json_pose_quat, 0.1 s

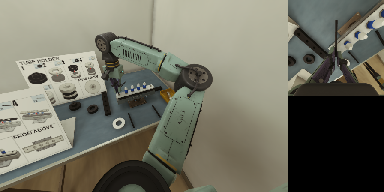R 698 0 139, 0 0 -100, -57 -82 0, 4. Base. Head -16 43. Camera 237 -23 493, 70 -20 -68, -28 -96 0
{"arm": {"position": [0.698, 0.000, 0.139], "rotation": [0.000, 0.954, -0.300, -0.001], "gripper": 0.004}, "base": [0.000, 0.000, 0.000], "head": [-0.281, 0.749]}

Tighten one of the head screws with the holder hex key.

{"arm": {"position": [0.697, 0.001, 0.144], "rotation": [0.000, 0.992, -0.126, 0.000], "gripper": 0.000}}
